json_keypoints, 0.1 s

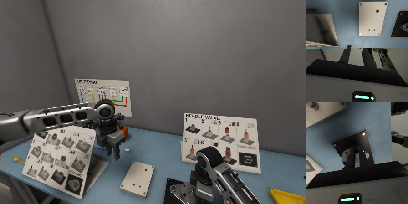R 435 13 70, 0 0 -100, -99 -11 0, 13. L 328 357 213, 0 0 -100, 0 -100 0, 35. Base. Camera 121 46 563, 82 47 -33, 49 -87 0
{"right": {"points": [435.4, 12.9, 189.6, 451.7, 14.3, 69.5, 419.1, 10.7, 69.6]}, "left": {"points": [328.0, 357.8, 332.9, 328.2, 329.5, 213.0, 328.2, 384.9, 212.7]}, "base": [0.0, 0.0, 0.000]}

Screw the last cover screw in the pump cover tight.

{"right": {"points": [435.7, 12.0, 189.5, 449.6, 20.6, 69.5, 422.2, 2.6, 69.6]}, "left": {"points": [328.0, 357.6, 332.8, 328.2, 329.7, 212.9, 328.2, 384.5, 212.7]}, "base": [0.1, 0.0, 0.000]}
